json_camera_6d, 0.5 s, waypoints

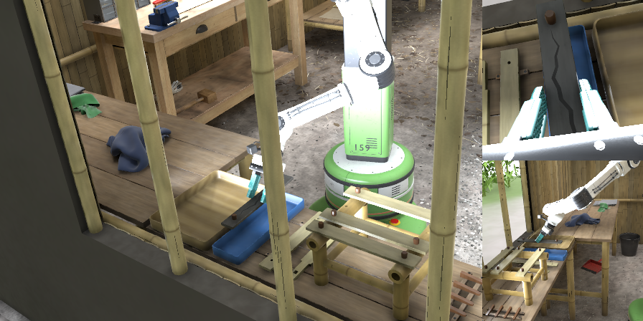R 51 110 1916, -31 95 -1, -78 -24 58, 43. Camera 1190, -11 -86 -50
{"arm": {"position": [0.051, 0.110, 1.916], "rotation": [-0.553, -0.188, -0.812, -0.775, -0.242, 0.584], "gripper": 0.043}}

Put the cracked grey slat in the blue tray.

{"arm": {"position": [0.053, 0.180, 1.965], "rotation": [-0.550, -0.187, -0.814, -0.778, -0.240, 0.581], "gripper": 0.033}}
